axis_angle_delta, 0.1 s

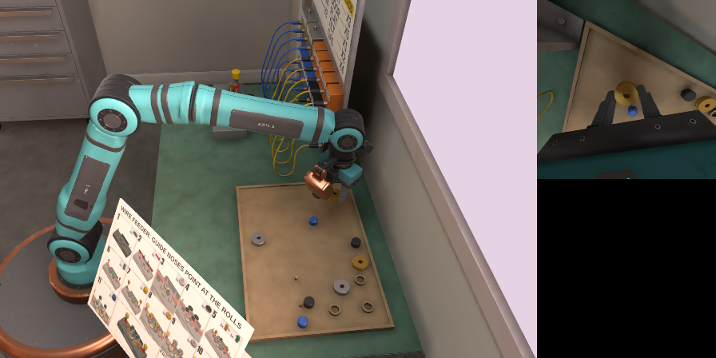R 762 -396 74, 0 0 -100, 32 -95 0, 39. Base. Camera 193 -1101 1018, 32 63 -71, 90 -44 2

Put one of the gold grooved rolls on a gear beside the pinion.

position: -5.9 1.6 1.6; rotation: -0.07 -0.01 1.00 3.4; gripper: 2.9
base: 0.0 0.0 0.0
